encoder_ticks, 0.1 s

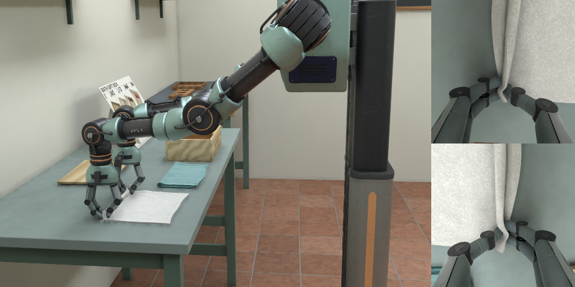R joints 41 -14 41 -11 -83 10, 605 -93 17, 1 0 -100, 100 1 1, 0, tips 0 -8 143, 12 8 145, -12 8 144. L joints 43 -13 39 -9 -83 10, 612 108 17, 0 -1 -100, -100 -1 0, 0, tips 0 7 143, 12 -9 145, -12 -9 145. Torso joints 800. Base. Camera 83 1461 563, 15 -96 -24, -99 -15 -2
2520,1884,2517,1926,1100,2165,0,0,-8,143,12,8,145,-12,8,144,2535,1903,2497,1944,1108,2164,0,0,7,143,12,-9,145,-12,-9,145,800,0,0,2048

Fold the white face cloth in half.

2498,1889,2574,1951,1063,2150,0,0,7,136,12,-4,140,-12,-4,139,2515,1903,2551,1952,1070,2161,0,0,-7,135,12,3,140,-12,3,140,800,0,0,2048
